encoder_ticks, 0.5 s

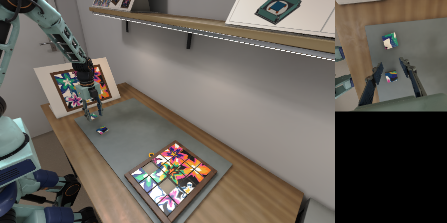R joints 21 27 45 127 -33 38 -53, 384 115 73, 0 -1 -100, 98 19 -1, 58. Torso joints 330. Base. Camera 163 -657 598, 59 58 -56, 72 -69 6
2282,2357,2560,3496,1674,2480,1449,58,330,0,0,2048

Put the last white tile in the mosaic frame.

2136,2417,2523,3442,1633,2480,1563,58,330,0,0,2048
